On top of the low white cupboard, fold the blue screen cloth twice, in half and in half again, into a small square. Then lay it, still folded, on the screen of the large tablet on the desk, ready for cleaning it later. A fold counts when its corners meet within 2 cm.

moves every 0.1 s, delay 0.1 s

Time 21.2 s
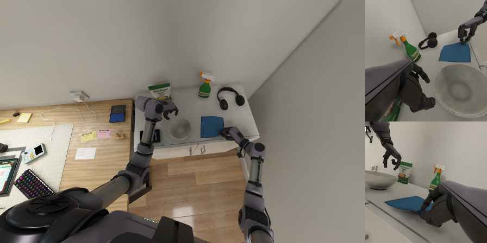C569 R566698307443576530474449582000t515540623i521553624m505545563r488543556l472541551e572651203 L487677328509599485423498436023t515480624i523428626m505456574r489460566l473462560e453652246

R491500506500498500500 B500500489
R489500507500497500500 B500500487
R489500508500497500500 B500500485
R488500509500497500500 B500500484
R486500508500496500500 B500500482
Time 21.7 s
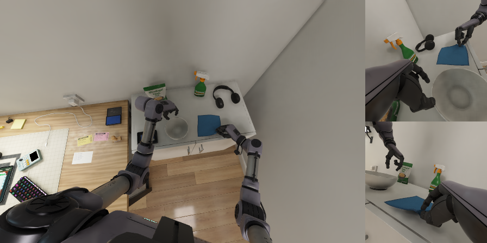C569 R561698311441576527470449580000t515540623i521553624m505545563r488543556l472541551e568651209 L487677328509599485423498436023t515480624i523428626m505456574r489460566l473462560e453652246

R485499509500496500500 B500500481
R484500509500496500500 B500500480
R483500510500496500500 B500500479
R482500510500496500500 B500500478
R481500509500495499500 B500500478
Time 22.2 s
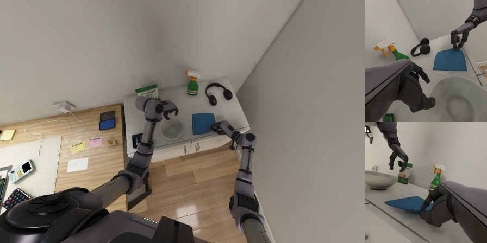C569 R551698316439576522463448577000t515540623i521553624m505545563r488543556l472541551e563650217 L487677328509599485423497436023t515480624i523428626m505456574r489460566l473462560e453652246

R480500510500495499500 B500500477
R481500510500495500500 B500500477
R481500509500495500500 B500500476
R479500509500495500500 B500500475
R480500508500496500500 B500500476
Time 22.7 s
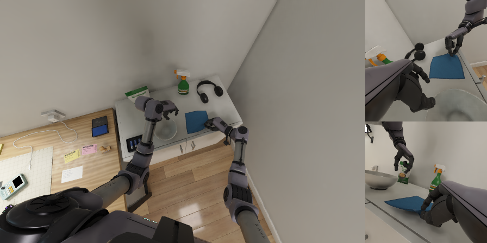C569 R541698321438577517457448574000t515540623i521553624m505545563r488543556l472541551e558648225 L487677328509599485423498436023t515480624i523428626m505456574r489460566l473462560e453652246

R480499508500496500500 B500500477
R480500507500495500500 B500500477
R480500507500495500500 B500500477
R480500507500495500500 B500500477
R481500506500496500500 B500500478
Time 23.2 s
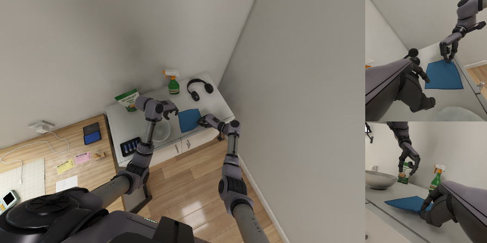C569 R530698325436576511450448570000t515540623i521553624m505545563r488543556l472541551e553644233 L487677328509599485423498436023t515480624i523428626m505456574r489460566l473462560e453652246

R481500505500496500500 B500500479
R483499504500496500500 B500500481
R483499504499496500500 B500500482
R485500504500497499500 B500500483
R486500504500497499500 B500500484
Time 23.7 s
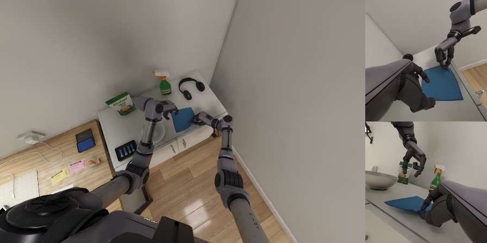C569 R520698327436576506445449566000t515540623i521553624m505545563r488543556l472541551e549641239 L487677328509599485423498436023t515480624i523428626m505456574r489460566l473462560e453652246

R487500503500497500500 B500500486
R488500503500497500500 B500500488
R491500502500498500500 B500500489
R492500501500498500500 B500500491
R493500501 B500500492
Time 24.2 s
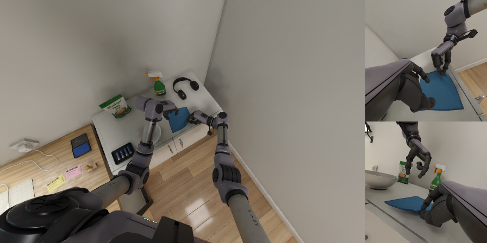C569 R513698328436577503442449563000t515540623i521553624m505545563r488543556l472541551e547638244 L487677328509599485423498436023t515480624i523428626m505456574r489460566l473462560e452652246

R495500501500499500500 B500500494
R497500500 B500500496
hold
hold
L500502498
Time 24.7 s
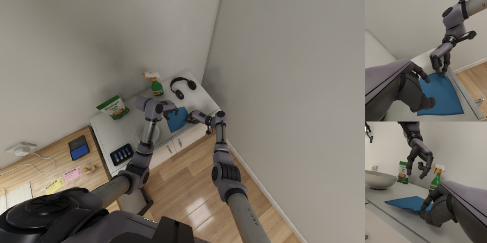C569 R511698329436577502441449562000t515540623i521553624m505545563r488543556l472541551e546637245 L487677328509598485423498436023t515480624i523428626m505456574r489460566l473462560e452652246

L502512490
L505523480501500501500
L506530475502500501500
L505530476
L503531480501500501500
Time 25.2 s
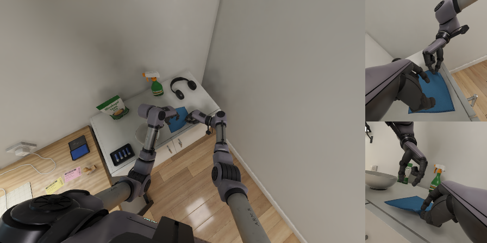C569 R512698329436577502441449562000t515540623i521553624m505545563r488543556l472541551e546637245 L489687320508599487423498436023t515480624i523428626m505456574r489460566l473462560e455654233

L503532484501500501500
L502527491
L501518497
L500508501
hold
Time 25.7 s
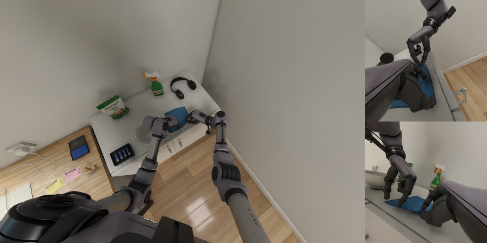C569 R512698329436577502441449562000t515540623i521553624m505545563r488543556l472541551e546637245 L490701314507599488423498436023t515480624i523428626m505456574r489460566l473462560e456654227

hold
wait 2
L500501500
L500502500
L500503500
L500503500
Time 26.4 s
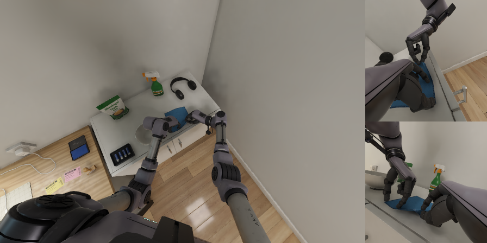C569 R512698329436577502441449562000t515540623i521553624m505545563r488543556l472541551e546637245 L490701314507599488423498436023t515480624i523428626m505456574r489460566l473462560e456654227

L500503500
L500504500
hold
L499503499t499499500
hold
L499502499t499498500i500500501
L500502499t499497500i500501500l500500499
L501503500t500492499i500506499m500500498r500500498l500500498
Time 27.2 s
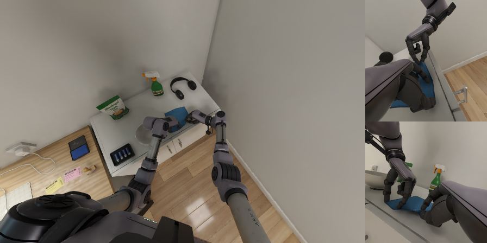C569 R512698329436577502441449562000t515540623i521553624m505545563r488543556l472541551e546637245 L490702315508599488423498436022t515479624i523429626m505456574r489460566l473462560e456654227

L501503500t501488498i499510498m500500497r500500497l500500497
L501503500m500500497
L502502500t500491498i499507498m500500497r500500497l500500497
L502502500499500501500t500495499i500506499m500500497r500500497
L502502501t500496499m500500497l500500498
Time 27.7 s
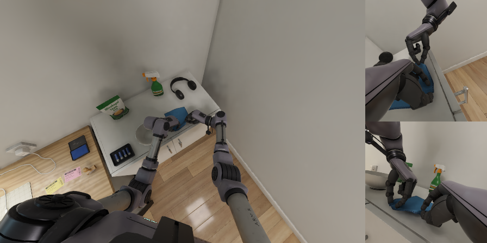C569 R511698329436577502441449562000t515540623i521553624m505545563r488543556l472541551e546637245 L491702315507599488423497436005t516467622i522438623m505456570r489460562l473462556e457654228

Lm500500497r500500497l500500498
L501503500t500497500i500503500m500500497l500499498
L501503500i500503499m500500497r500499497l500499498
L501503500t500498500i500503500m500500497l500499498
L501503500t500498500i500503500m500500497r500499498l500499498
